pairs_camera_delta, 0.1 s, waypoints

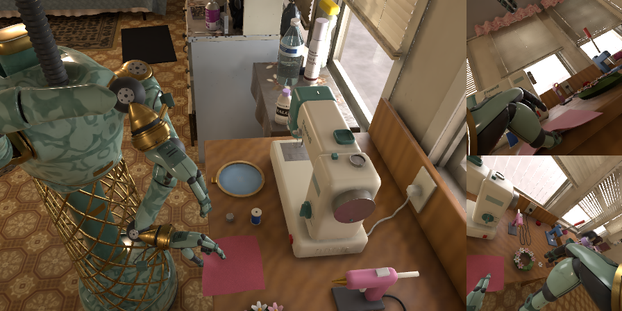R -85 69 630, -2 71 70, 77 46 -44, 81, tips 13 -10 103, 18 89 104, 3 90 105. L -47 255 851, 70 67 23, -69 56 47, 29, tips 13 -11 105, 13 -67 105, 5 -37 63. Camera 808, 2 -71 -70

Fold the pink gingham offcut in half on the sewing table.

R: position x=+0 y=+0 z=+0 rotation rx=+0.0 ry=+0.0 rz=+0.0 | L: position x=-1 y=+1 z=+1 grip=-7 thumb thumb_x=+0 thumb_y=-5 thumb_z=+0 index index_x=+0 index_y=+5 index_z=+0 middle middle_x=+0 middle_y=+0 middle_z=+0
